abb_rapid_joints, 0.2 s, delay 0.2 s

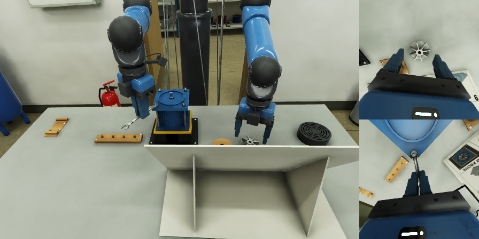R joints -7 19 79 0 -98 45, 553 -159 160, 0 0 -100, 61 79 0, 10. L joints -5 19 58 0 -77 -18, 537 174 46, 0 0 -100, 40 92 0, 76. Torso joints 840. Camera 1042 -4 525, -78 -7 -63, -5 100 -6
T_ROB_R: MoveAbsJ [-6.9,19.5,78.8,-0.2,-98.1,44.5], vmax, fine, tool0;
T_ROB_R: g_MoveTo 9.7;
T_ROB_L: MoveAbsJ [-5.2,19.5,58.0,0.0,-77.3,-18.5], vmax, fine, tool0;
T_ROB_L: g_MoveTo 76.1;
Set_torso [840.1];

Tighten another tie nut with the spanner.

T_ROB_R: MoveAbsJ [-6.5,19.1,79.5,0.1,-98.6,47.2], vmax, fine, tool0;
T_ROB_R: g_MoveTo 6.7;
T_ROB_L: MoveAbsJ [-5.3,19.3,58.2,0.0,-77.4,-18.4], vmax, fine, tool0;
